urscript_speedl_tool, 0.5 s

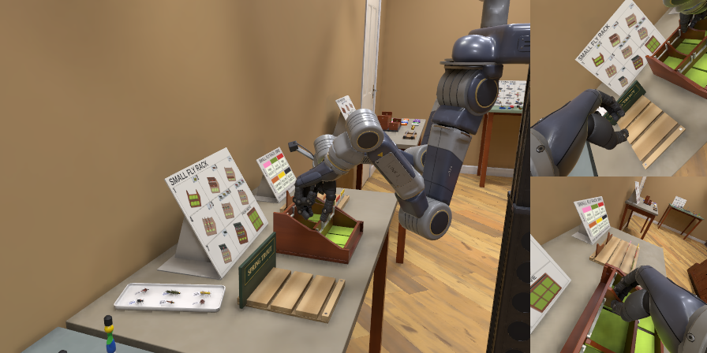R 135 448 1370, -30 94 15, 37 -3 93, 1, tips 15 38 123, 23 54 125, 6 54 125, -10 43 56, -22 42 50. L 114 357 980, 0 100 0, 81 0 -59, 24, tips 15 -27 124, 23 -66 126, 7 -66 125, -10 -40 66, -22 -39 59. Base. Camera 576, 0 26 96, 100 0 0

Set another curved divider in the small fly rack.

speedl(in_tool([-0.013, 0.000, 0.035, 0.00, 0.00, 0.00]), a=5) # right
rq_move(255) # right
set_thumb([0.000, 0.000, 0.000]) # right
set_index([0.000, 0.000, 0.000]) # right
set_middle([0.000, 0.000, 0.000]) # right
set_ring([0.000, 0.000, 0.000]) # right
set_little([0.000, 0.000, 0.000]) # right
speedl(in_tool([0.000, 0.000, 0.000, 0.00, 0.00, 0.00]), a=5) # left
rq_move(191) # left
set_thumb([0.000, 0.000, 0.000]) # left
set_index([0.000, 0.000, 0.000]) # left
set_middle([0.000, 0.000, 0.000]) # left
set_ring([0.000, 0.000, 0.000]) # left
set_little([0.000, 0.000, 0.000]) # left
set_base([0.000, 0.000, 0.000])
